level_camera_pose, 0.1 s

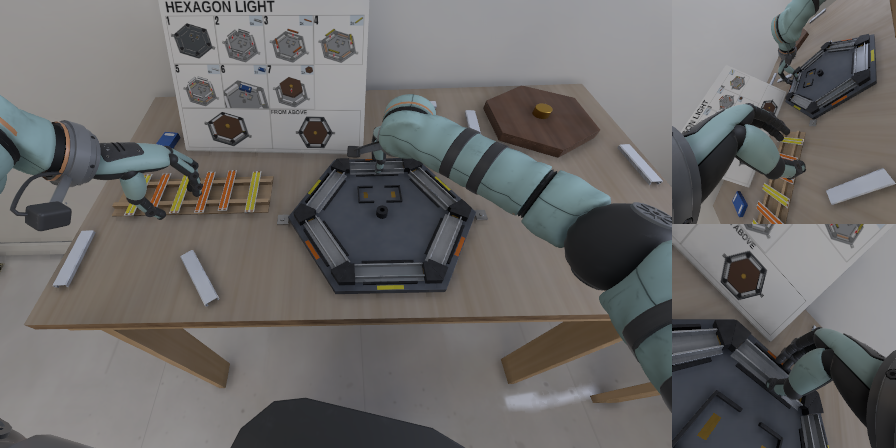R 75 463 495, -6 100 6, 1 -6 100, 24, tips 12 21 104, 17 58 105, 3 58 105. L -229 323 280, 3 100 4, -67 5 -74, 41, tips 12 -12 104, 18 -66 106, 4 -66 105. Base. Head 12 46. Camera 494, -2 81 59, 100 3 0
R519616374494600506501494600024t500500500i500500500m500500500 L443581320503600504433505426041t500500500i500500500m500500500 B500500500 E500500

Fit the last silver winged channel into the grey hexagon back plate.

R519616374494600506501494600032t500496500i500505500m500503500 L443581320503600504433505426042i500501500m500499500
